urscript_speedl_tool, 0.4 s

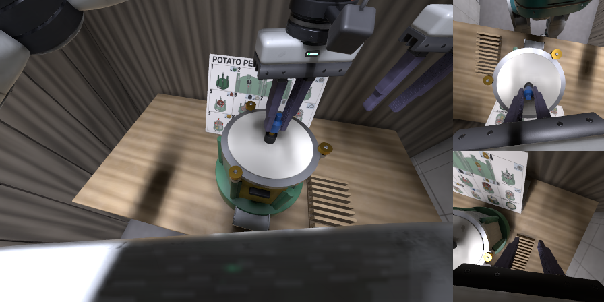R 366 230 286, 0 100 0, 100 0 -7, 50. L 108 242 235, 0 100 0, -100 0 -7, 23. Base. Head -3 56. Camera 523, 0 83 56, 100 0 0

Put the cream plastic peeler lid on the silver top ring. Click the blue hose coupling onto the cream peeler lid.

speedl(in_tool([0.000, 0.000, 0.000, 0.00, 0.00, 0.00]), a=5) # right
rq_move(155) # right
speedl(in_tool([0.002, 0.001, 0.016, 0.00, 0.00, 0.00]), a=5) # left
rq_move(255) # left
set_base([0.000, 0.000, 0.000])
set_head([0.00, 0.00])
